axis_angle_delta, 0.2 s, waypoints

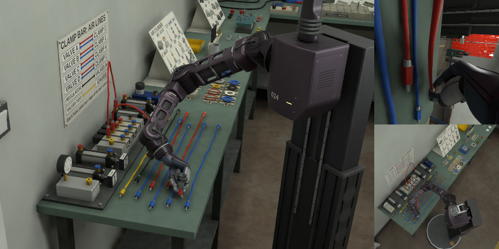R 395 -124 28, 38 64 -67, -89 46 -6, 1, tips 11 29 104, 15 49 105, 5 37 54, -8 33 49, -17 32 45. Base. Camera 1131 990 924, -50 -74 -45, -84 55 3

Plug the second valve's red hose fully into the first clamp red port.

position: 0.6 -0.1 1.1; rotation: -0.77 -0.52 0.38 4.6; gripper: 0.1; thumb: 0.2 1.9 -0.7; index: 0.2 -1.8 -0.8; middle: 0.0 0.0 0.0; ring: 0.0 0.0 0.0; little: 0.0 0.0 0.0
base: 0.0 0.0 0.0
